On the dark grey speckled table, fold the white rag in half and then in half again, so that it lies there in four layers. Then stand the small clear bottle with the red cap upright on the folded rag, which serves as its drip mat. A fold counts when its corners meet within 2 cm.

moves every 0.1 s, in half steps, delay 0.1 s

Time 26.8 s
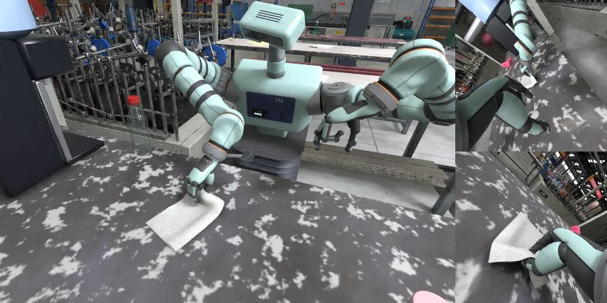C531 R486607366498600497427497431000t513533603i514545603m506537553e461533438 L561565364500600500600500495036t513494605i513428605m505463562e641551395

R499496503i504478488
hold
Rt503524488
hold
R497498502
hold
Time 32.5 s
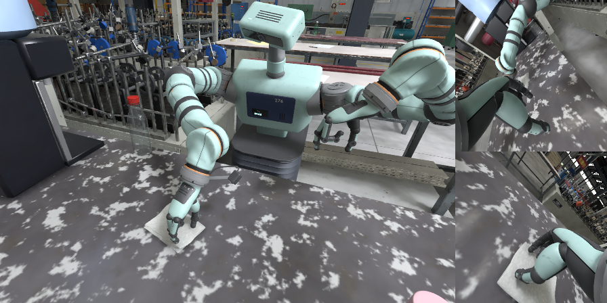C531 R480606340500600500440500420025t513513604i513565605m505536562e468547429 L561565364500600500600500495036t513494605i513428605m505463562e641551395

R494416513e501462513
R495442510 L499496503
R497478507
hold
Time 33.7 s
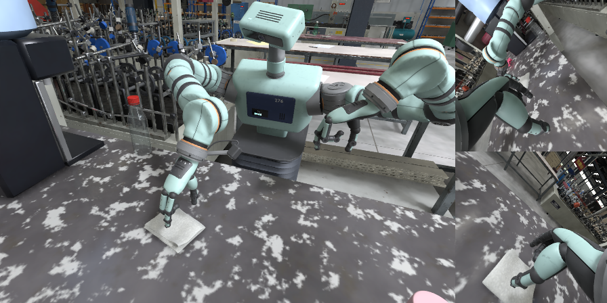C531 R479593341500600500440500420065t513495604i516585606m503562601e467541431 L561565364500600500600500495036t513494605i513428605m505463562e641551395

Rt500496499i501503499m500517500
Rm500508500
hold
Rm500503500
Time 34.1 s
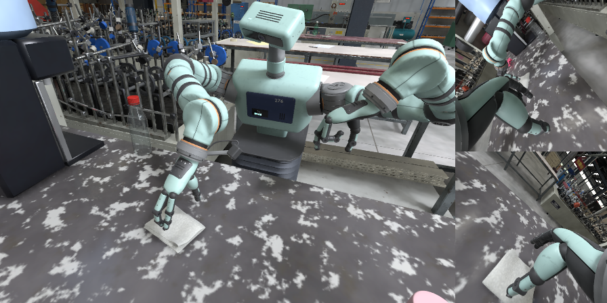C531 R479593341500600500440500420081t512490603i517588605m503588605e467541431 L561565364500600500600500495036t513494605i513428605m505463562e641551395

hold
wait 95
R488466519t500510502i500495501m500495500
R480434536t500516502i500489501m500489500
R475418547t500516501i500489500m500488500
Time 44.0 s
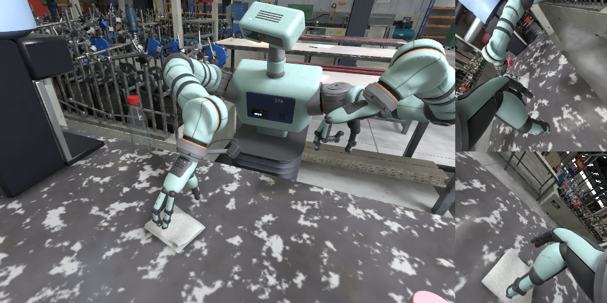C531 R478589343500600500440500420080t512493604i517585606m503587605e464536435 L561566364500600500600500495036t513494605i513428605m505463562e641551395

R473414548i500493499m500488500
R473412550t500503500i500494499m500495500
R471414551t500501500m500495500
R467420556e472462549
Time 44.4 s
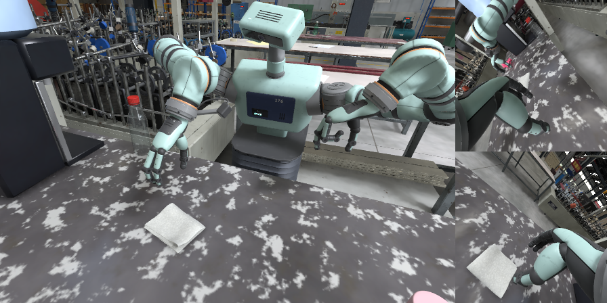C531 R473571354500600500440500420056t513506605i517574605m503575605e456526444 L561565364500600500600500495036t513494605i513428605m505463562e641551395

R464428566e468464554
R457440574e458474560
R453450579502500499500e454482565
R451462583
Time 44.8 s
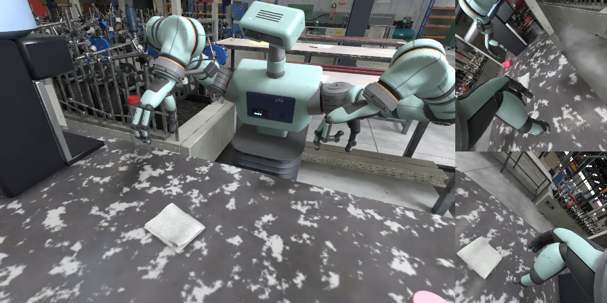C531 R464557368500600499441499420053t513506605i517572605m503572605e447519459 L561565364500600500600500495036t513494605i513428605m505463562e641551395

R450472586
R449480587
R450488589
R448496590e448532571
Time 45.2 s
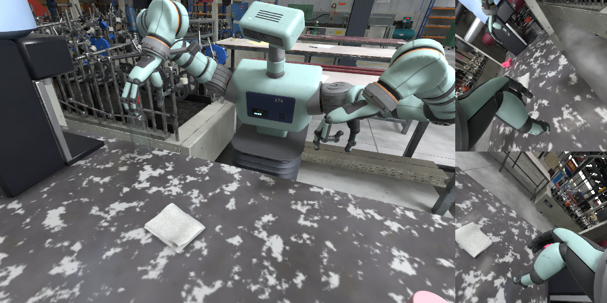C531 R454552386500600499441500420053t513506605i517572605m503572605e436520476 L561565364500600500600500495036t513494605i513428605m505463562e641551395

R448500590502500499500e447546569
R447502588e455546571
R448504590
R450504589
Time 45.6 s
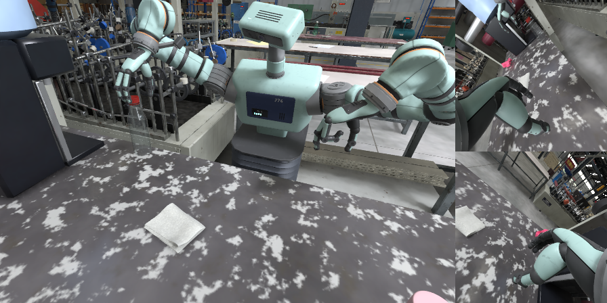C531 R441552408501600499441500419053t513506605i517572605m503572605e426530494 L561565364500600500600500495036t513494605i513428605m505463562e641551395

R451504588
R454502581
R458502572
R466502559
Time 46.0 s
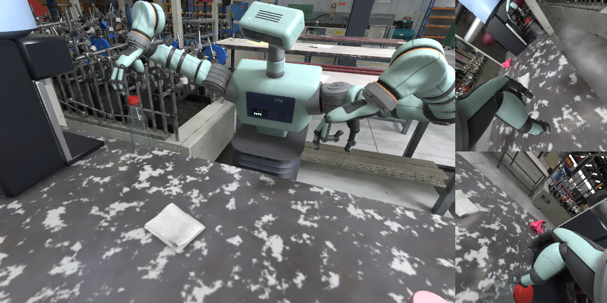C531 R432553423501600499441500419053t513506605i517572605m503572605e423539510 L561565365500600500600500495036t513494605i513428605m505463562e641551395

R475502547
R487498527
hold
hold
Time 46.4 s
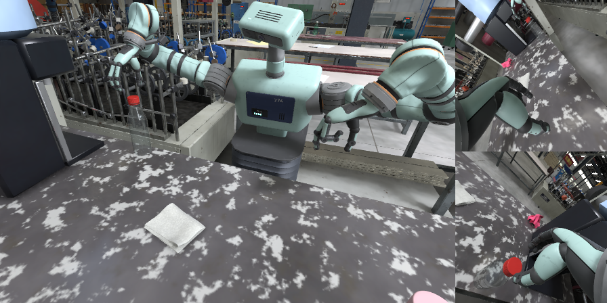C531 R428554431501600500441500419053t513506605i517572605m503572605e422543515 L561565364500600500600500495036t513494605i513428605m505463562e641551395

hold
hold
hold
R503496501498500501500
hold
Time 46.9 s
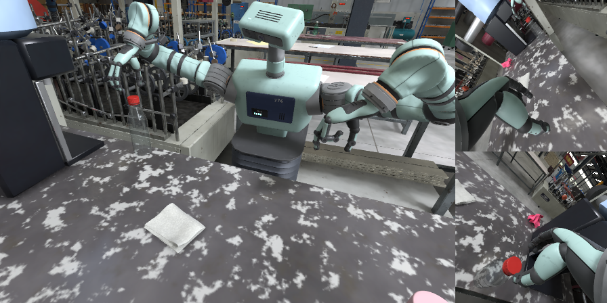C531 R428554431501600500441500420053t513506605i517572605m503572605e422543515 L561565364500600500600500495036t513494605i513428605m505463562e641551395

hold
hold
R505522504
R506544506t500502500i500497500m500497500
